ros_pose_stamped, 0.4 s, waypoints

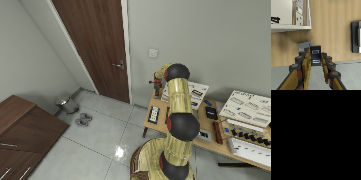R 661 -141 898, -5 -12 -99, -88 48 -1, 22. Base. Camera 57 181 1742, 63 -7 -77, -12 -99 0
pose: {position: {x: 0.6609, y: -0.1410, z: 0.8983}, orientation: {x: 0.509, y: -0.859, z: 0.037, w: 0.051}}
gripper: {position: 0.0217}
base: {forward: 0.0000, left: 0.0000, turn_left: 0.000}

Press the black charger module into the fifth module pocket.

pose: {position: {x: 0.5556, y: -0.1521, z: 0.9032}, orientation: {x: 0.619, y: -0.783, z: 0.039, w: 0.048}}
gripper: {position: 0.0112}
